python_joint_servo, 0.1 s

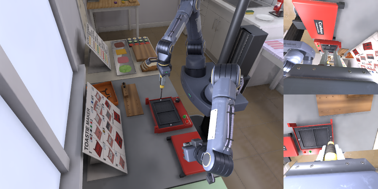R joints -52 37 -12 93 -9 64 46, 383 59 1022, 0 0 -100, 1 -100 0, 29. L joints 28 40 -41 63 36 108 27, 388 485 1006, 0 -70 -71, 100 0 0, 18. Torso joints 524. Base. Camera 662 840 1691, -14 -71 -69, -98 20 -1
right.servo_j([-0.899, 0.643, -0.208, 1.632, -0.152, 1.111, 0.795])
right.gripper.move(0.029)
left.servo_j([0.488, 0.691, -0.720, 1.100, 0.627, 1.879, 0.474])
left.gripper.move(0.018)
torso.move(0.524)
base.move(0.000, 0.000, 0.000)

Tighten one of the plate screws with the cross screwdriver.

right.servo_j([-0.899, 0.645, -0.208, 1.634, -0.152, 1.106, 0.795])
right.gripper.move(0.000)
